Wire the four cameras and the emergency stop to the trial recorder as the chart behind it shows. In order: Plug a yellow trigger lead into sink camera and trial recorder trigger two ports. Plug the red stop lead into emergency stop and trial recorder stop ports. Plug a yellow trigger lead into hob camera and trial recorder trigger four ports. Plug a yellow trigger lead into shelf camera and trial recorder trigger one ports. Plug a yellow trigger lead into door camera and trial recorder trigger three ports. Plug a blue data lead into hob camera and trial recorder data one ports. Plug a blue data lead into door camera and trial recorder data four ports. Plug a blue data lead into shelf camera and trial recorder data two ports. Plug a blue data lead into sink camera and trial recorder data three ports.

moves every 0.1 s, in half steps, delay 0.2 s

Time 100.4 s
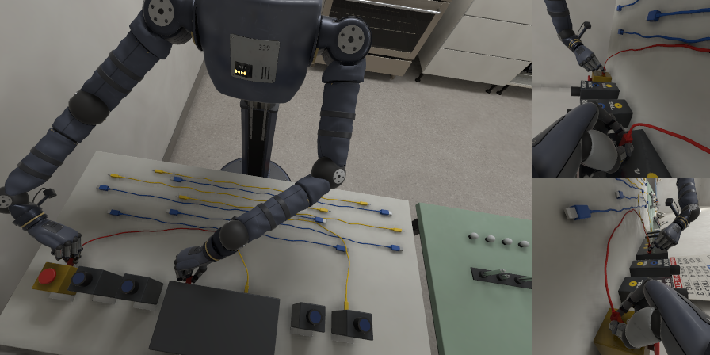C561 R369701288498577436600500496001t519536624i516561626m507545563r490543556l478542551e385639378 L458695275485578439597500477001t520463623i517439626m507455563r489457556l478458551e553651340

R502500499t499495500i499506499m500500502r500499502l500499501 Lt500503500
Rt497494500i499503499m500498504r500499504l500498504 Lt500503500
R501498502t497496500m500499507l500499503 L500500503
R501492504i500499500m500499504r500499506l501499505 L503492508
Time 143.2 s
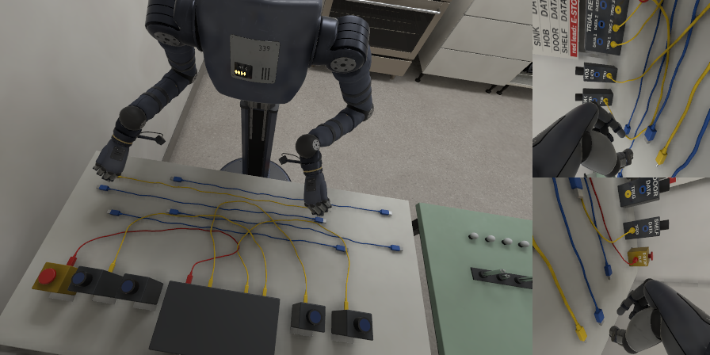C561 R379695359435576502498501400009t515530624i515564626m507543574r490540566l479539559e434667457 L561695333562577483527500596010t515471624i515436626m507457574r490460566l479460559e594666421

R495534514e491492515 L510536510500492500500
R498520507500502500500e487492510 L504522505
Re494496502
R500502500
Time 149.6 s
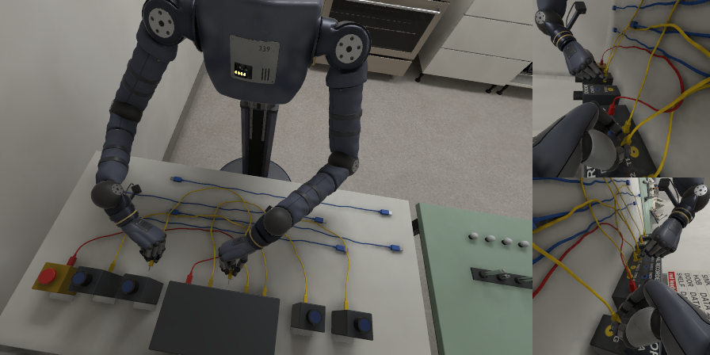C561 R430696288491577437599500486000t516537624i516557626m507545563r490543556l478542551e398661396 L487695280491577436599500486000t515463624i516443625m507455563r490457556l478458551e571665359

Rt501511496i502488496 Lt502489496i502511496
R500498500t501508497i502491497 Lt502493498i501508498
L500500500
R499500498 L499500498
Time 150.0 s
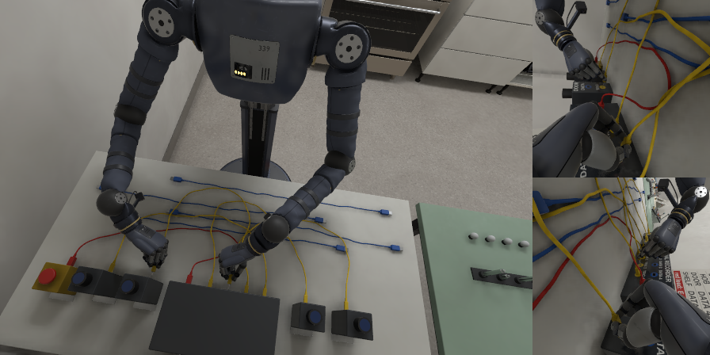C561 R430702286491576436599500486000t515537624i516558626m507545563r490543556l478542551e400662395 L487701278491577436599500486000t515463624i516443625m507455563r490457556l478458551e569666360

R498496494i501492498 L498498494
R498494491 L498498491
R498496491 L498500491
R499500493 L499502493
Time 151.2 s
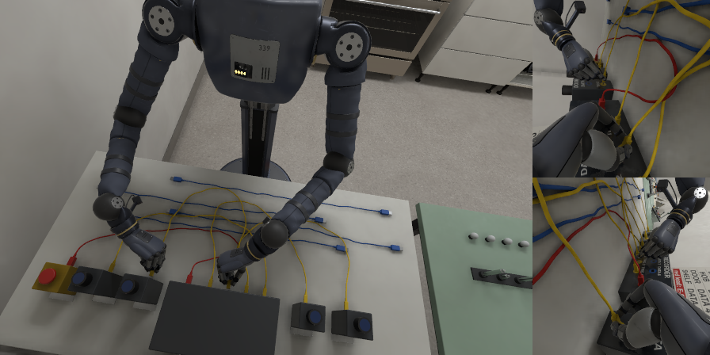C561 R429701283491576436599500486000t516537624i516558626m507545563r490543556l478542551e401661392 L486701275491577436599500486000t516464624i516442626m507455563r490457556l478458551e567664357

Rt502516494i503484494m500500499 Lt501485495i503515495
Rt503524490i505477490m499500500 Lt502477490i504522490m499500500r500501500
Rt504535481i507466480 Lt504466483i507534481m500500501r500500501l501500501
Rt505536480i508464479 Lt504464481i506535479
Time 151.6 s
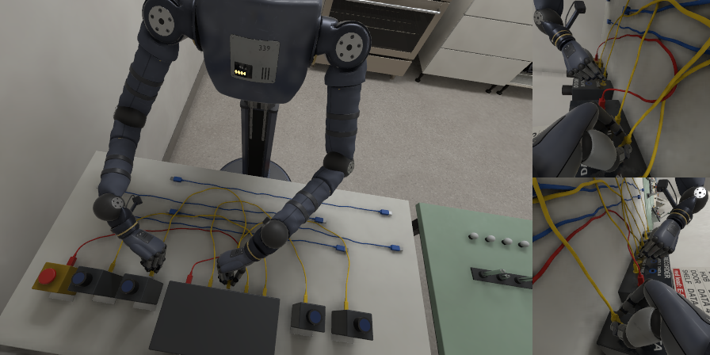C561 R429701283491577436599500486000t516537624i516557626m507545563r490543556l478542551e401661392 L486701274491577436599500486000t516463624i516443625m507455563r490457556l478458551e567664357

Rt504536480i508463478 L499500496t504468484i505532482m500500499r500499499
R496502495 Lt505465481i507535479l500500499
Rm501500499 L501500494
R495500491500498500500 L501502492500502500500
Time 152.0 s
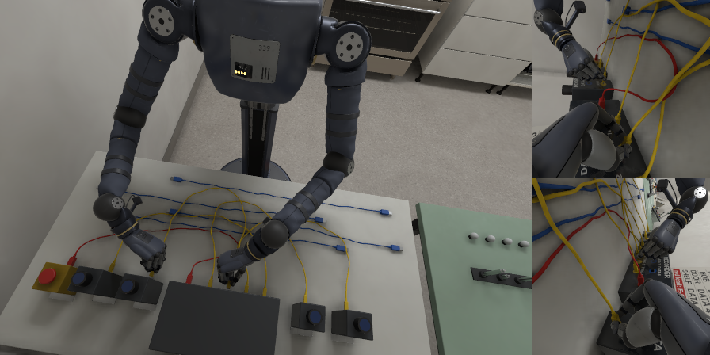C561 R429701283491576436599500486000t516538624i516557626m506545563r490543556l478542551e401661391 L486701274491577436599500486000t515462624i517443625m507455563r490457557l479458552e567664357

R495500486500496500500 L502502486500504500500
R495500484500494500500 L502500480500508500500
R494502482500492500500 L502502480500510500500
R491500482498492501500 L504502479500508500500
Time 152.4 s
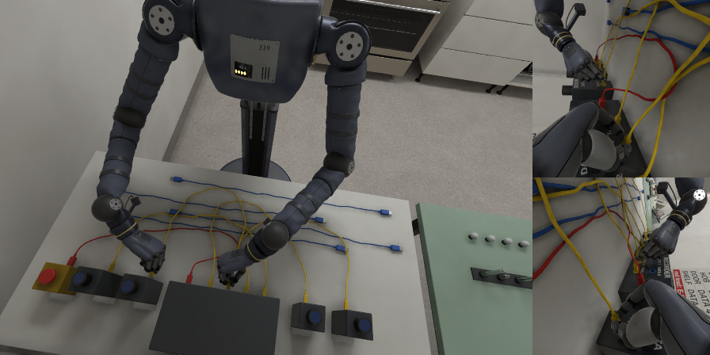C561 R429701282492577436599500488000t516538624i516557626m507545563r490543556l478542551e401661390 L486701274490577437599500485000t515462623i516443625m506455563r490457556l478458550e567663356

R491502479498492501500 L504502476500508500500
R490502475500494500500 L504502472
R490504470 L501504469497502500500
R490504470498500501500 L503504468
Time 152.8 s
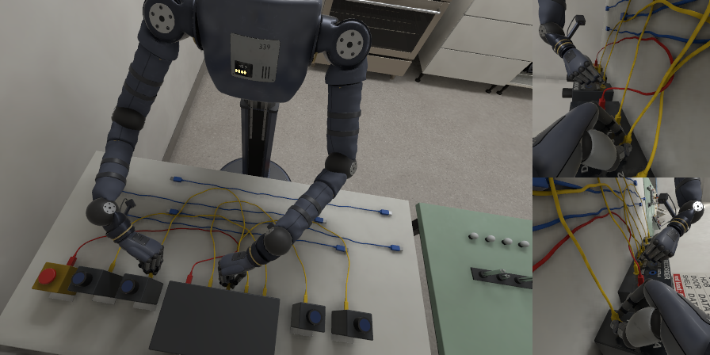C561 R428701281496577436600500495000t517539624i516557626m507545563r490543556l478542551e401659387 L486701273485577438597500477000t517462623i516443625m506455563r490457556l478458550e567661353

hold
hold
hold
R494502482 L502504480
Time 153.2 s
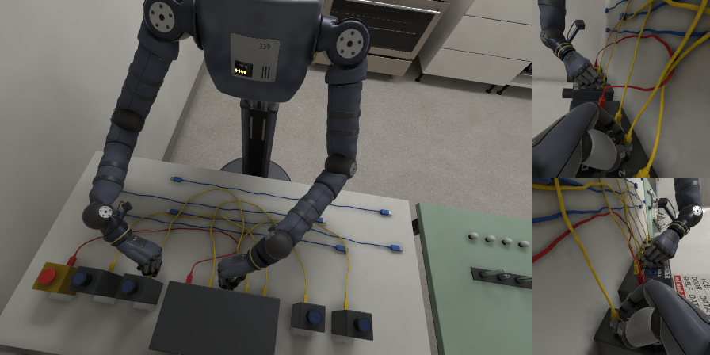C561 R428701279498577436600500497000t518540623i516559626m507545563r490543556l478542551e402658385 L486701271484577438597500476000t518461623i516442625m506455562r490457556l478458550e567660351

R496502488 L502502486
R497502490 L501502489
hold
hold
R498502491t501520492i504476490 L503502490500500500500t501480492i504522491
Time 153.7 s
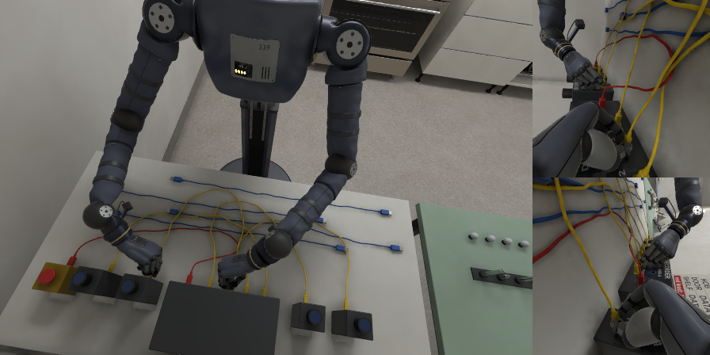C561 R428701280498577436600501497000t518540623i516559626m507545563r490543556l478542551e401659386 L486701271485577438597500476000t518461623i516443625m506455562r490457556l478458550e567661352

R499502493t500502499i500498499 L501502492t500498499i500502499
R498502494t500499500i500501500 L501502494t500501500i500499500
R499502496t500498500i500503500 L502502496t500502500i500498500
Rt500497500i500503500 Lt500503500i500497500
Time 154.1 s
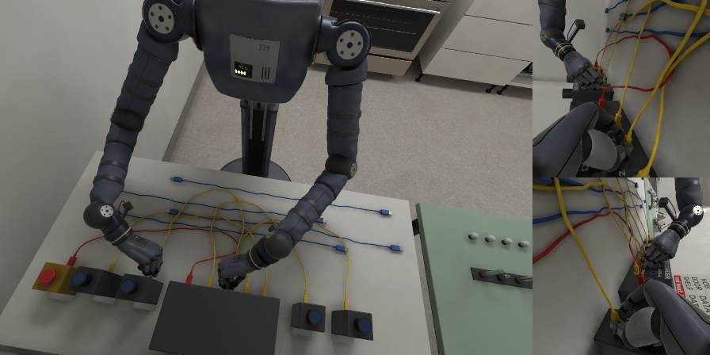C561 R428701280497577436600501496000t518538623i516560626m507545563r490543556l478542551e401659386 L486701271484577438597500476000t518463623i516441626m506455562r490457556l478458550e567661352

Rt499493500i499506499m500500502r500499502l500499501 Lt499508500i500494499m500500502r500501502l500501501
Rt498489500i499507499m500499505l501498503 L501500502t498510500i499492499m500501505r500502504l500501503
R500496503t498491501i500505500m500499504r500498506l501498506 L501496504i499494500m500501508r500503505l501502506
R502480509t498495501i500502500m499499507r500499504l501498504 L506482511t498504501i500498501m500500505r500501506
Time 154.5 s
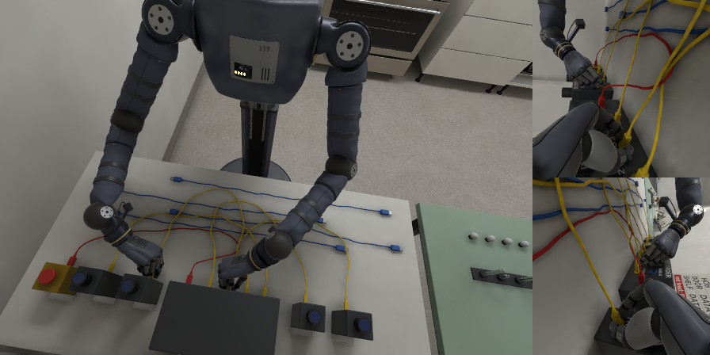C561 R428701279497577436600501496006t518534623i515565626m507545563r490542557l478541552e401659386 L486701271485577438597500476007t518468623i516436625m506455563r490458557l478459551e568661352

R502462519l500500502 L515462516500498500500m500500503
R506444534500508500500m500500503r500500502l500500502 L532446525500494500500i500501500m500500502r500499503l500500502
R508438547500516500500m500500502l500500502 L553442532500488500500t499500500m500500502r500500502l500500502
R511444550500524500500i500499500m500500502r500500502 L573448535500480500500m500500502r500500502
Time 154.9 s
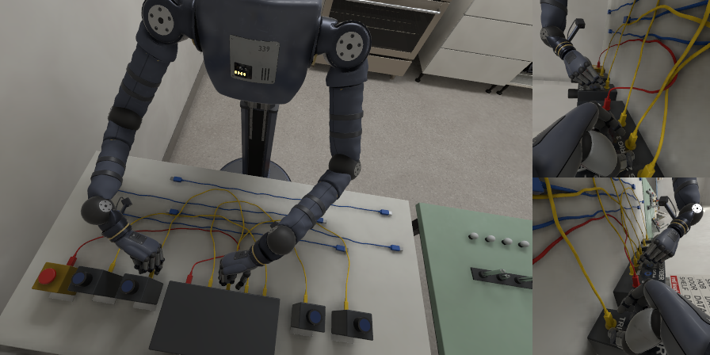C561 R428694283495577436600501494014t516527624i515568626m506543571r490541562l478539556e397658391 L490694274486577438598500478015t516474624i516432626m506456570r490459563l479461557e573661354

R511460547500532500500r500500502l500500502 L586460532500472500500m500500502l500500502
R510474543500536500500m500500502r500500502 L593470529500466500500m500500502r500501501e555512558
R509480538500536500500r500500502 L594478526500464500500m500500502r500501501
R511486537500534500500e531530539 L595484525502464499500m500500502
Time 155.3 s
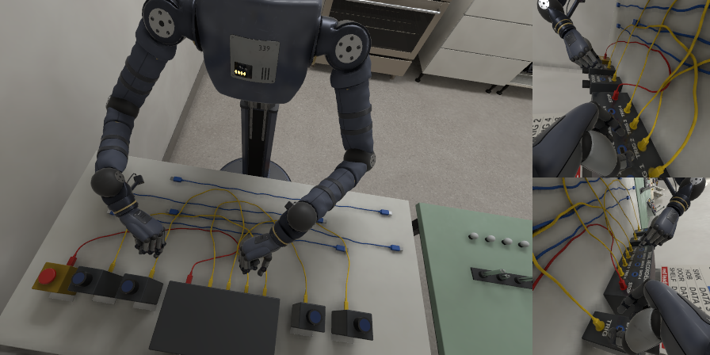C561 R430685294481576438596501472013t516527624i515568626m506543573r490541565l478539559e394660402 L508685281498577436600500498015t515474624i515432626m507457572r490459565l478461559e587663364

R510492535500534500500m500501501 L597490524502466499500l501500500
R510496535500536500500 L598494522500466500500
R509498534500536500500 L600498521499464498500
R507500532500536500500 L599500520499462498500e526502563
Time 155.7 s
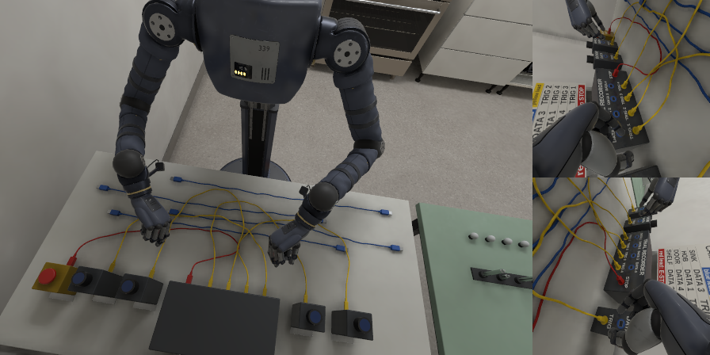C561 R431682302466577445585500448014t516527624i515568626m506544574r490541566l478539559e402666410 L530682287515577438597501524014t515474624i515432626m507457574r490460566l479461559e597663378

R507504532500536500500 L596502519500464500500e521502562
R507506532500536500500 L598506518502464499500e519500561
R508508529501536502500 L600508518500464497500e515498559
R508510529501536502500 L599510517500464497500
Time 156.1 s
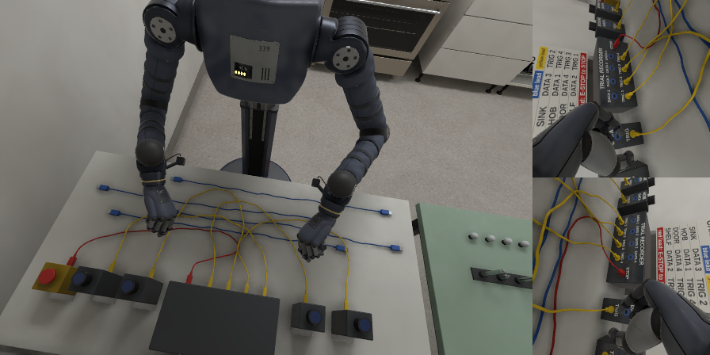C561 R432683308455577455570500429014t516527624i515567626m506544574r490541566l478539559e411671415 L549682291529577443589501546014t515474624i515432626m507457574r490460566l479461559e602663388

R508510529501536502500 L599512517499462498500
R506514528501534502500e552510518 L598514515500462500500
R506516528500534500500e533506513 L598516515502464499500
R505518526498536501500e525504509 L597518514500464497500
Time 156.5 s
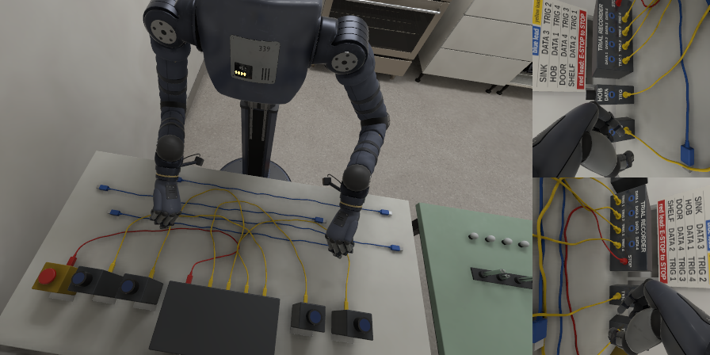C561 R433685316444577469549500413014t516527624i515567626m506544574r490541566l478539559e426676420 L572684296544577453573501569014t515474624i515432626m507457574r490460566l479461559e605662400

R505520526501536502500e521502504 L595522515499464498500
R507520525501536502500e517502499 L594524513500462500500
R506524524500536500500e513502497 L594526513502462499500
R503528523500534500500e512502496 L593528512500464497500
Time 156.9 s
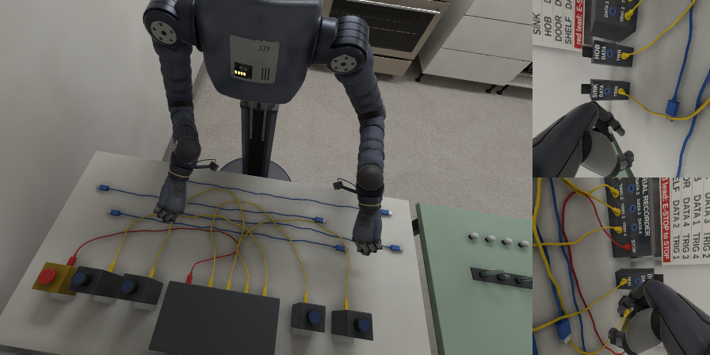C561 R434689323437577487520500402014t516527624i515567626m506544574r490541566l478539559e433677423 L596689300556577469548500588014t515474624i515432626m507457574r490460566l479461559e603663411

R503532523501534502500e509502493 L589532510499464498500
R503534520501534502500e506502488 L579538510500466500500
R505536516500530500500e500500487 L567540508500470500500
R504538512500518500500e485498491 L546538504499482498500
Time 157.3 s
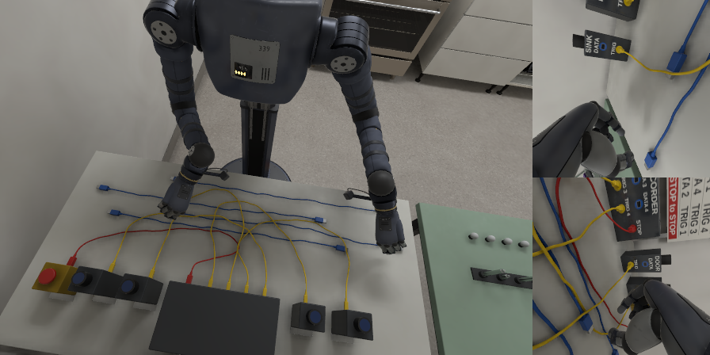C561 R435695328436577502497500400014t516527624i515567626m506544574r490541566l478539559e435678422 L614695303562577483526500597014t515474624i515432626m507457574r490460566l479461559e600665412

R501536507500508500500e474496492 L527532502499492498500
R498522504e479498496 L510520503
L501506502
hold
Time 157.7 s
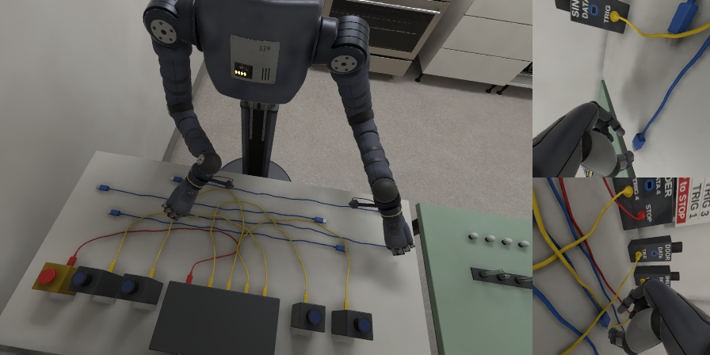C561 R436703330436576509485500401014t516527624i515567626m506544574r490541566l478539559e432677420 L623703304564577491514500599014t515474624i515432626m507457574r490460566l479461559e596667412

hold
R500510500t500503500i500497500 L502512499
R500522500t500506499i501493499m500500499e488498497 L502524499502498499500
R500524500t499502500i499497500m499500500e486498495 L499528498
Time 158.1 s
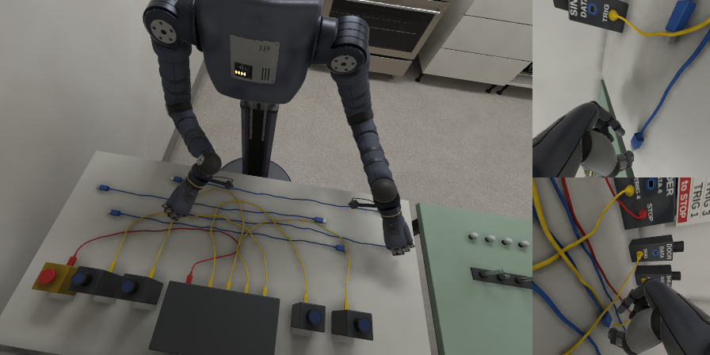C561 R436704331436577509485500401013t516527624i515567626m506544574r490541566l478539559e431677420 L623704304564577490514500599014t515474624i515432626m507457574r490460566l479461559e595667412

R499520498t500508498i501492498m500500499r500500499l501500499 L497526500500498500500
R499512496t499499500i499502500m500500501r500499500l501500500 L498516501
hold
R501500502t500497501r500500501
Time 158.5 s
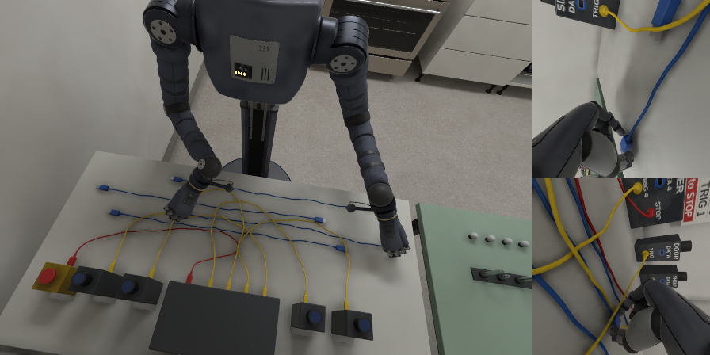C561 R435708330436576509485500401006t515532624i516561625m506544574r490540565l479539559e429677419 L623709304564576492513500599014t515474624i515432626m507457574r490460566l479461559e593669411

R502500509 Li500501500
R502500516
R503500518
R503504513
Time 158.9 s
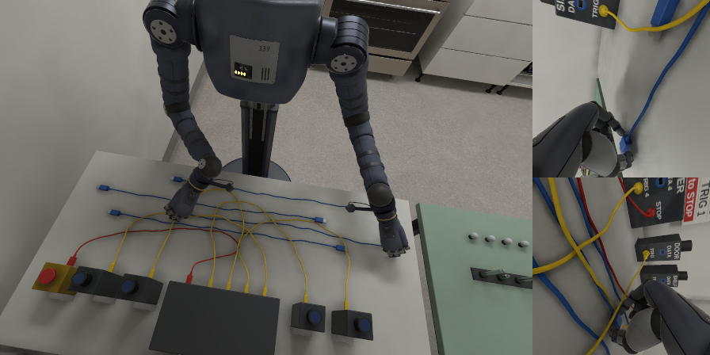C561 R436708331436577509485500401010t515529625i515564625m506544575r490540566l479539559e429677420 L623709304564576492513500599014t515474624i515432626m507457574r490460566l479461559e593669411

R502508509 Lt501500500
R501508504 Li500502499
Rt501500500i500499500
hold
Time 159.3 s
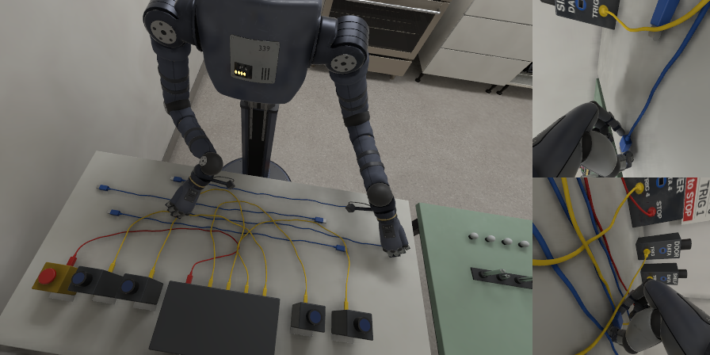C561 R436709334436577509485499401010t514529624i515565625m506544575r490540566l479539559e429677422 L623709304564576492513500599014t515474624i515433625m507457574r490460566l479461559e593669411

Lt501500501
Rt501505500i500496500 Lt501497501i500502501
Ri501495500 L502502499t501496500i500503500
R500506503t501506500 L502504499t501494500
Rt501505500i501493500 Lt501493500i501505500
Rt501505500i501492500
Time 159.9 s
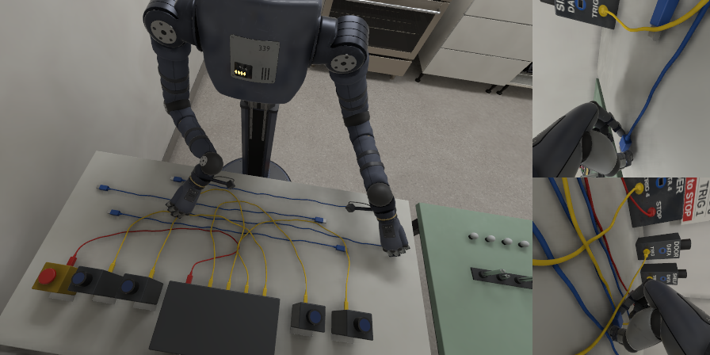C561 R436709334436577509485499401007t514532625i515565626m506544575r490540566l479539559e429677422 L623709304564576492513500599011t514472625i515435626m507457574r490460566l479461559e593669411

Rt501504499i501493498 Lt501494499
Rt501512497i502486496m500500497r500500498l500500499 Lt501498500i501504500
Rt502519494i504479493r500500497l500500497 Lt501493498i501507498m500500499
Rt502520494i503479493m500500497 Lt501488496i502513496m500500497r500500497l500500498
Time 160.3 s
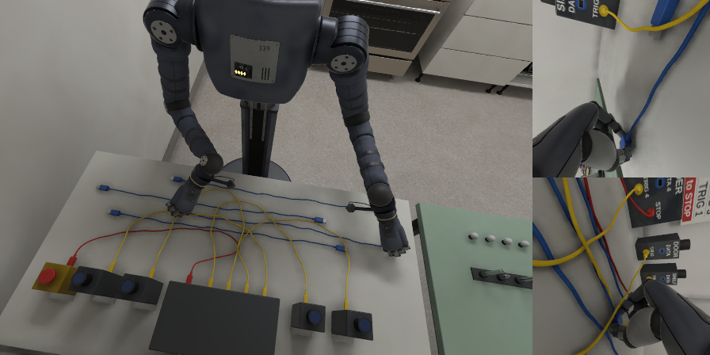C561 R436709334436577509486499401004t514534625i515563627m506544575r490540566l479539559e429677422 L623709304564576491513500599004t514466625i515437626m507457574r490460566l479461559e593669411

Ri504479493m500500497r500500497 Lt502483494i503517494
R500500503t503520493i504477492m500500497r500500497l501501498 L500498500t502482493i503519493m500500497r500500497l501500497
R501480502t503521492i504476491m500500497l501501498 L498478501m500500497r500500497
R503452498m500500497r500500497l501501498 L497448500t502484494m500500497r500500497l501499498
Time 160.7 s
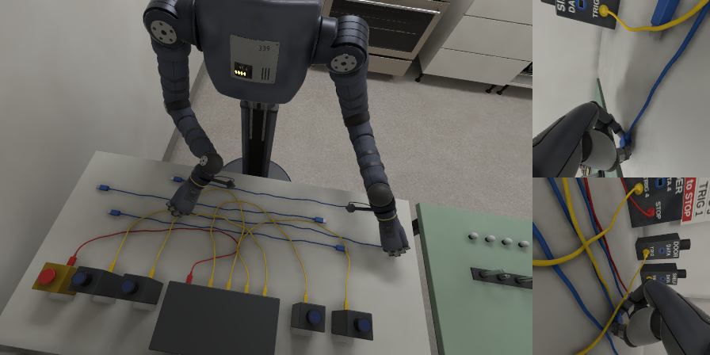C561 R436709334436577509485499401002t514536625i515563627m506544571r490540563l479539557e429677422 L623709304564576491513501599002t514464624i515438626m507457572r490460564l479461558e593669411

R509422493500498500500t503518494i504480493m500500497l500500498 L493420498500502500500t501489497i502513496m500500497r500500497l500500498
R517406489500494500500t502512496i502486496m500500497r500501497l500500498 L483406498500506500500t501493498i502509497m500500497r500500497l500500498
R528402484500488500500m500500497l500500498e512502450 L475400497500510500500t501491497i502510497m500500497l500500498
R538404478502482499500t502511496m500500497r500501498l500501498e515500441 L468400495501516502500t502488496i502512496m500500497r500499497l500499498
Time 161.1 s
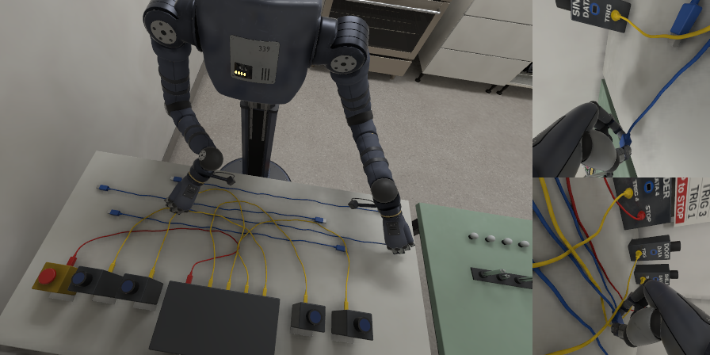C561 R437699333436577509486500401002t514536625i515562626m507544567r490540560l479540554e430677420 L622699304564576491514500599002t514465624i515438626m507456569r490460561l479460555e596667411

R546410472503478500500i502487496e524498433 L457404490501522502500t502486496i502513496m500500497l500499498
R554416468501476502500m500501498r499501499e530494431 L446410489500526500500t502484495i502515495l500499498
R563424464500472500500l500501499e533492429 L437416488500528500500t502482494i502517494m500499498r499499499
R569430462500468500500 L429424484500532500500t502482493i502519493l500499499
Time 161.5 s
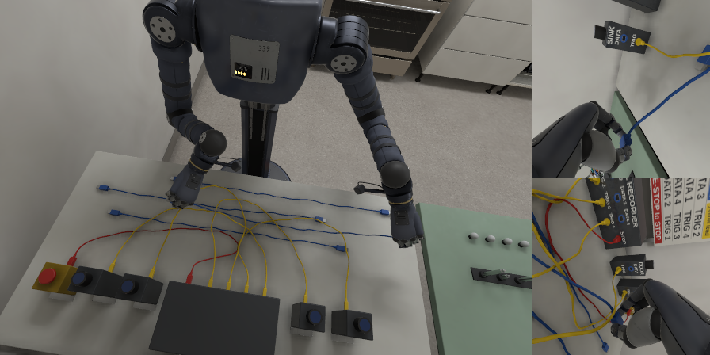C561 R447676328436577500501501400003t514535625i515561626m507544564r490541557l479541552e436677404 L613675302562577482528500596003t515465624i516438625m507456564r490460557l479459552e606661407

R572440456500466500500r500501499 L425438482500536500500r500498499
R574450455500464500500 L424450480500538500500
R574460455499464498500t501514496i502486496e520478441 L427460481501538502500
R572468456499464498500t502516495i503485495e499474437 L428470480501536502500
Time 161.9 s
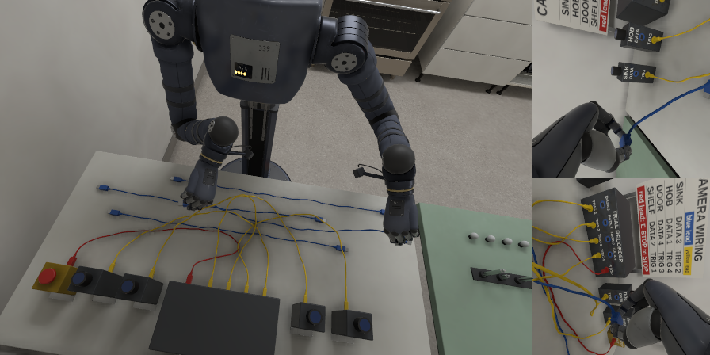C561 R462661318437576484525501403004t514534625i515561626m507545563r490542556l478542551e444674390 L598659298556576467551500586003t514465624i515439625m507455563r490458556l478458551e612656398

R567478456500464500500t502518494i503483494e497476444 L430480478500536503500
R564486455502462499500t503520493i503481493e491474449 L432486477498538501500
R562494457500462497500t503522492i503479492e486476455 L437494478500538500500
R561500458499462498500t504523492i504478492e490480467 L440500478501538502500
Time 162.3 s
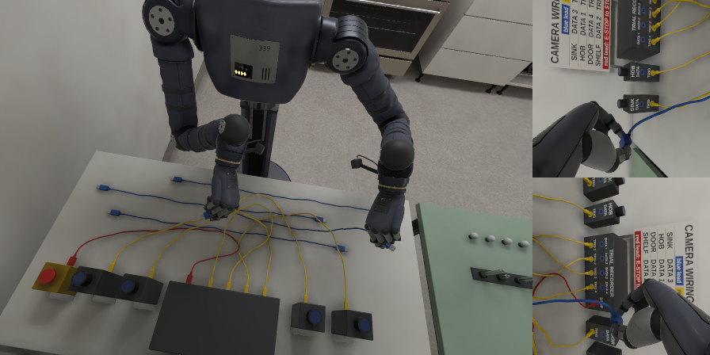C561 R478655308444576468551501414003t514535625i516561626m507545563r490543556l478542551e444668377 L582654293545576453572500569003t514465624i515439625m507455563r490458556l478458551e615652389

R557506459499462498500e485480471 L442506477500538503500
R555510460500462497500e469472463 L443512476498538501500
R548518460500462497500e455466459 L446518476498538501500
R545524460500464497500e464474470 L450524475500538503500
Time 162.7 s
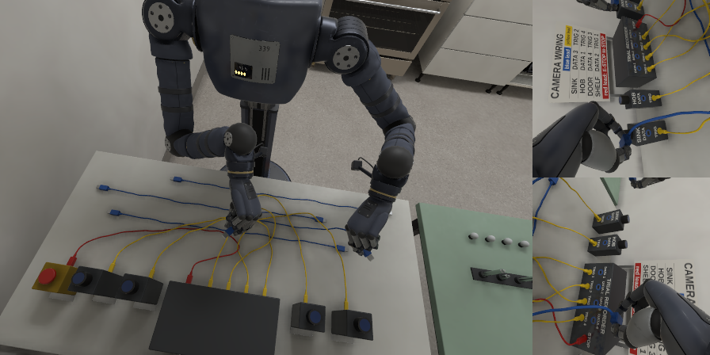C561 R491655299453576455571501429002t513535625i520561627m507545563r490543556l478542551e443664371 L570654288532577444587499549003t514465624i515439625m507455563r490458556l478458551e616650384

R541530461500464497500t508521493i498478491 L453530476501536502500
R542536462500462497500t509521493 L456536476500536500500
R537544463500462497500t510522492 L458542475498538501500e478510472
R532552463500462497500i504480492 L462550474498538501500e474514472
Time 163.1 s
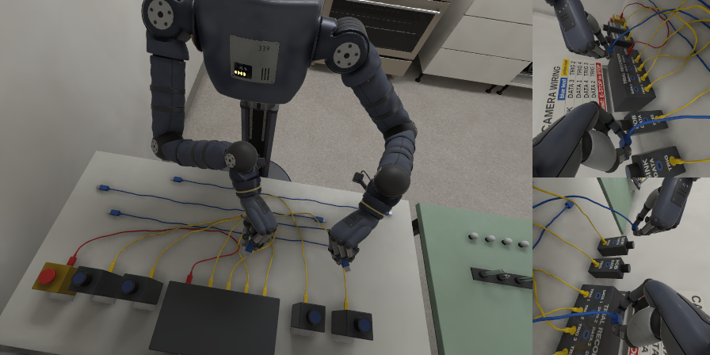C561 R503660289470576443589501454002t511535625i516560626m507545563r490543556l478542551e436658363 L556660282513577437598500519003t514465624i515439625m507455563r490458556l478458551e613649376

R528566461500462497500 L464564473500538500500e470514471
R523578462499468498500t502523491 L467576470500532500500
R517586464499482498500 L474582470500518500500
R509584470 L482580473
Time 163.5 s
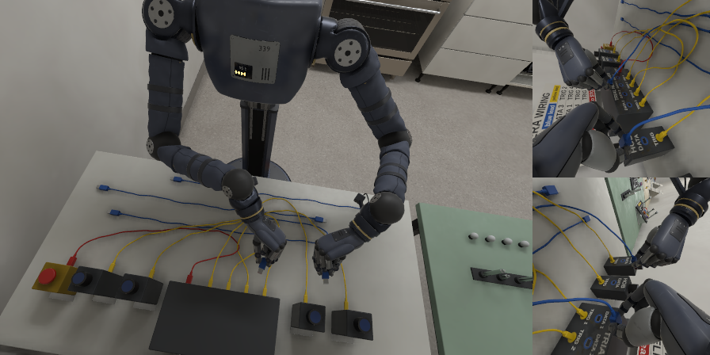C561 R511672281487577437598501481003t518534625i516560626m507545563r490543556l478542551e434655361 L547672276494577436600500491003t514465624i515439625m507455563r490458556l478458551e607652369

R503568478 L490562480
R499546486 L495540486
R497522492t501522492 L498518494t502483494i503518493
Rt501516495i501484495 Lt502489497i502512496r499499499
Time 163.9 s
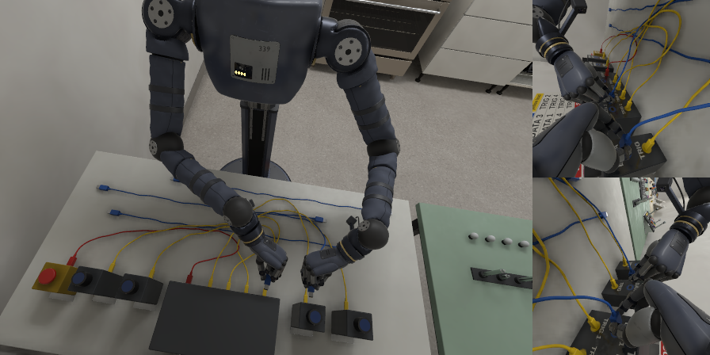C561 R514688275490577436599501486003t517535625i517561626m507545563r490543556l478542551e437656361 L544688270491577436599500486003t514465624i515439625m507455563r490458556l478458551e600656367

Rt500512497i500488497 Lt501493498i501509497
Lt501492498
Rt501513496 Li501508498
Ri502487496 L500500500i501509498
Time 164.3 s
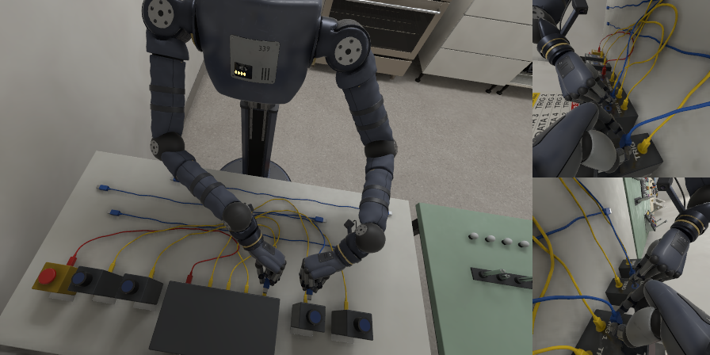C561 R513690274491576436599500486003t516535625i515561626m507545563r490543556l478542551e437656361 L544689270491577436599500486004t514466624i515439625m507455563r490457556l478458551e600656367

R500498497501498502500 L499502496501500502500t501490497
R503494490504498502500i502486496 L499502488502500503500i502510497
R501494489t501514496 L499500486
R500498490i502487496 L500500490
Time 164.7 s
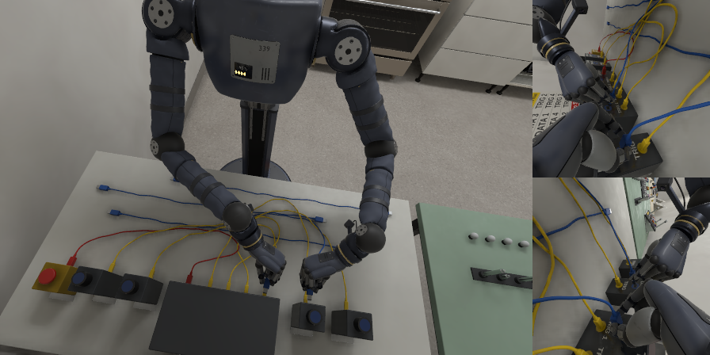C561 R513689274491577436599501486004t516535625i515561627m507545563r490543556l478542551e437656361 L544689270491577436599500486004t514466624i515438626m507455563r490457556l478458551e600656367

R498500491 L499500493t502490497
R499498493 L498498494
R497500492 L497498492
R494500492 L498500491
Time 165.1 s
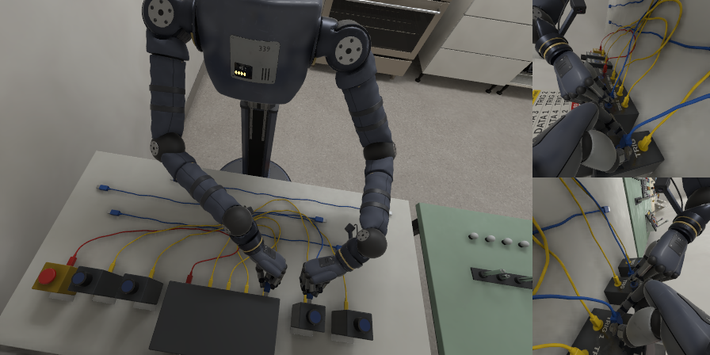C561 R513689271491578438599501487004t515534625i515561627m507545563r490543556l478542551e439654359 L544689267490577437599501486004t514466624i516439625m507455563r490457556l478458551e598656364

R492500493500502500500 L499500493
Rt501517495i503484495 Lt501489497i501511497
Rt501518494i503482494 L499500496t501487496i502513496
Rt501520493i503480493 Lt501484495i502515495
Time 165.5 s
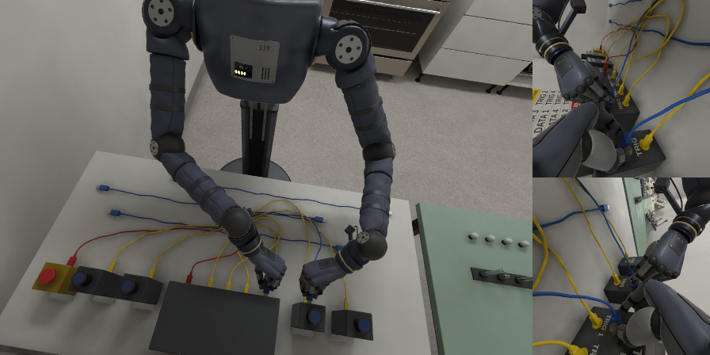C561 R513689271490578438599501486003t516535625i515561627m507545563r490543556l478542551e439653358 L543689266490577437599501486004t515466624i516439625m507455563r490457556l478458551e597656363

Rt501523491i503477491 Lt501482494i502517494
Rt502526489i505474489 Lt502479492i503520492
Rt504536482i508464481 Lt503469486i505531485r500500501
Rt505540478i509460477 Lt504463481i507536480
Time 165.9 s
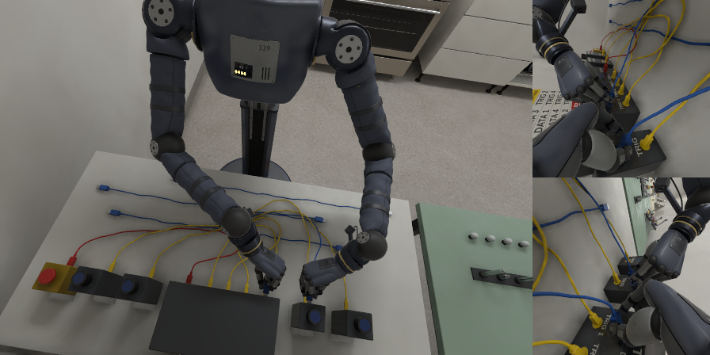C561 R513689271490578438599501486003t515535625i515561627m507545563r490543556l478542551e439653358 L543689266490577437599501486003t515465624i516439626m507455563r490457556l478458551e597656363

L499502496
R496500495t504540478
R495502494 L499500493t505463481i507536480r500500499
R494502492
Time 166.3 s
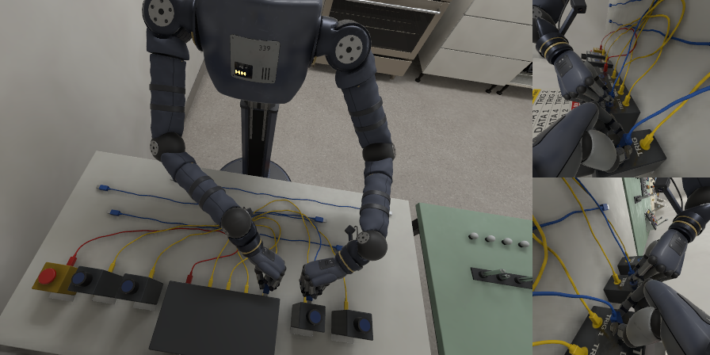C561 R513689271490578438599501486002t516536625i515561626m507545563r490543556l478542551e439653358 L543689266490577437599501486002t515464624i516439625m507455563r490457556l478458551e597656363

R491502489500498500500 L499500488500502500500
R491502485498494501500 L499500483500506500500
R488502481498492501500 L501502482500508500500
R488502481500492500500 L501502482500508500500
